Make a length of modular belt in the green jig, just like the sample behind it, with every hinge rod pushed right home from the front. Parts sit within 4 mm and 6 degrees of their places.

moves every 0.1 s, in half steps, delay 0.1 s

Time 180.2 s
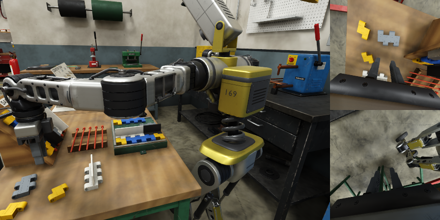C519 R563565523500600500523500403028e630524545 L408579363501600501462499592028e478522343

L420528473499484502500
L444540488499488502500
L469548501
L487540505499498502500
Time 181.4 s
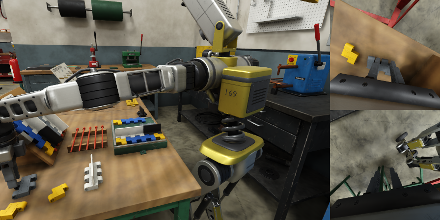C519 R563565523500600500523500403028e630524545 L391595359500600500449500586028e461524355

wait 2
L500500500
L501504498
L501506498
L500508500
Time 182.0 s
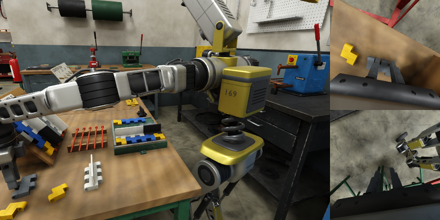C519 R563565523500600500523500403028e630524545 L391596358500600500449500586028e461524355

L499510502
L500510500500502500500
L501510498
L501508498
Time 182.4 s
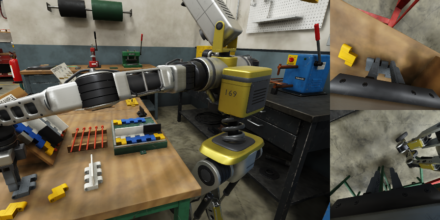C519 R563565523500600500523500403028e630524545 L391598359500600500450500587028e461524356

L500506500
L499504502
L499504502
hold
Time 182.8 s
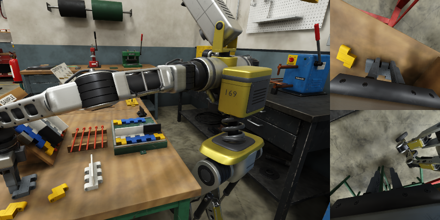C519 R563565523500600500523500403028e630524545 L391599359500600500450500587028e460524356

hold
hold
L500500500500500500471
hold
hold
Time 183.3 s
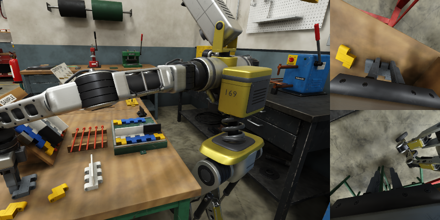C519 R563565523500600500523500403028e630524545 L391600359500600500450500587018e460524356

hold
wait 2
L497488501
L497474501
L503456499
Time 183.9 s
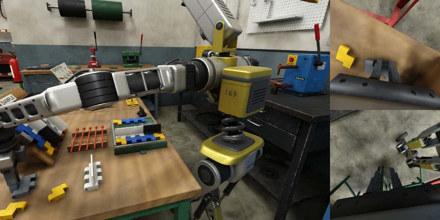C519 R563565523500600500523500403028e630524545 L391599359500600500450500587018e460524356

L507438499
L510422502500502500500e519502482
L518416508501504498500
L545438518501510498500
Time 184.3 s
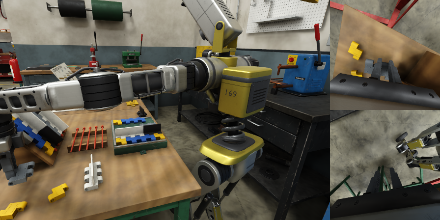C519 R563565522500600500523500403028e630524545 L393583359499600500451499587018e465523351

L573468529498514499500
L587486535500518500500
L591492541501520498500
L586496548501524498500e553508469
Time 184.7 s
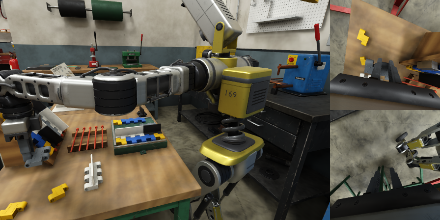C519 R563565523500600500523500403028e630524545 L408576365499600500461500592018e479522342

L575500554501528498500
L557502559502532496500
L541502565502534496500
L531500567501534498500e488506503
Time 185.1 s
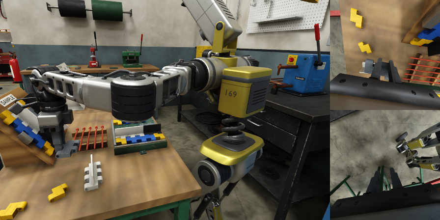C519 R563565523500600500523500403028e630524545 L422575375499600499479500598018e485523339

L528500565500534500500
L527500563501534498500
L527500563501536498500
L526500564502536501500
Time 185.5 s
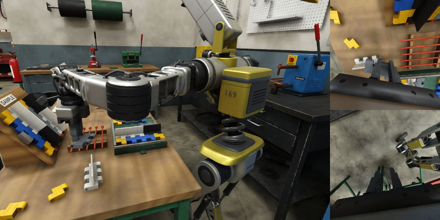C519 R563565523500600500523500403028e630524545 L429575391500600500509500600018e480523342

L524500564502534501500
L525500562501532498500
L527500563501534498500
L528500565500534500500
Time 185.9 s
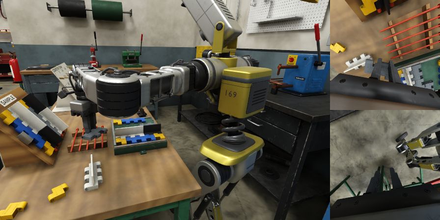C519 R563565523500600500523500403028e630524545 L435575406500600500535500594018e473523346

L528500565500534500500
L530500564500534500500
L533500563500534500500
L537500563501534498500
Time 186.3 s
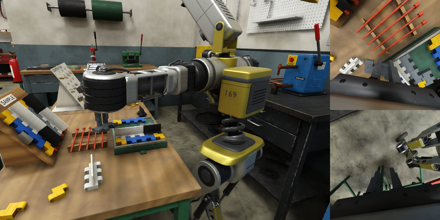C519 R563565523500600500523500403028e630524545 L441575420500600500558500581018e464522353

L543500561501534498500
L543502559502534501500
L541504560502534501500
L538504561501532498500
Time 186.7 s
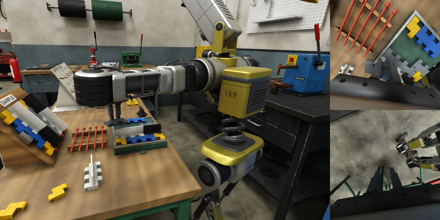C519 R563565523500600500523500403028e630524545 L449576432500600500576500565018e457523360

L536504562500532500500e458498564
L537504563500534500500
Re499498502 L537508559500532500500e465496568
L528520545501526498500
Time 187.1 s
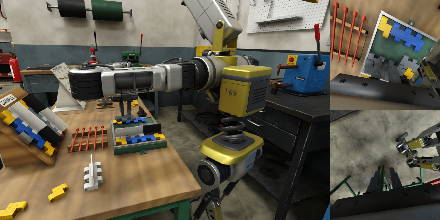C519 R563565523500600500523500403028e630523545 L459577447500600500591500541018e446523378

L519530531501518498500
L510534516
L502528505
L500522500
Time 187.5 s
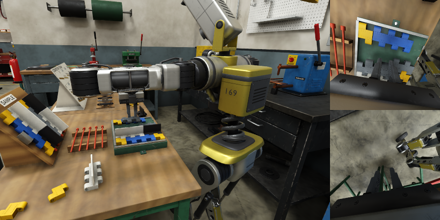C519 R563565523500600500523500403028e630523545 L463583453501600500595499531018e444525384

L501518498
L501512498
L498508499
L497506501
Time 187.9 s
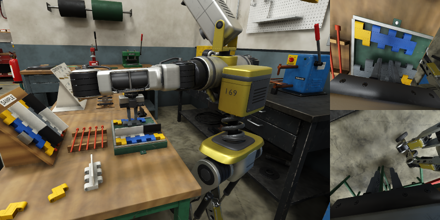C519 R563565523500600500523500403028e630523545 L463587453501600500595499531018e444525383

L499506502
hold
hold
hold
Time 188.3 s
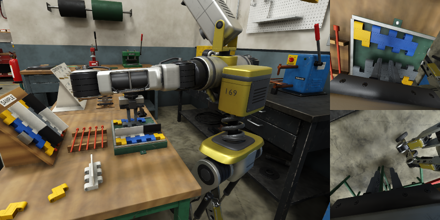C519 R563565523500600500523500403028e630523545 L462588453501600500595499531018e444526384

L500500500
L500502500
L500504500500502500500
L502504501
hold
L499502502
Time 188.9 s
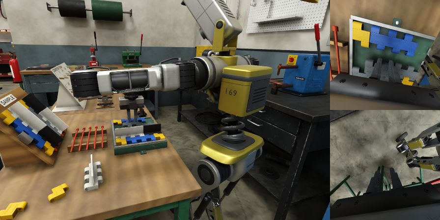C519 R563565523500600500523500403028e630523545 L463588453501600500595499530018e443526384

L499502502
hold
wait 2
L502498501
hold
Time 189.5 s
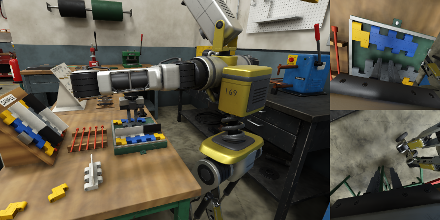C519 R563565523500600500523500403028e630523545 L463589454501600500595499530018e443526384

L502500501
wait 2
L501502498
L501504498
L500500500
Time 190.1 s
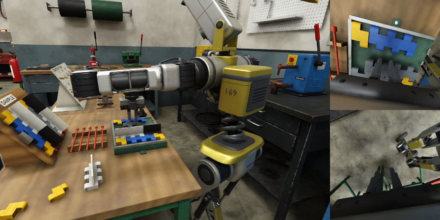C519 R563565523500600500523500403028e630523545 L463589454501600500595499530018e443526384

hold
L500500500
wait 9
L500502500
L500504500
hold
L500500500
hold
hold
hold
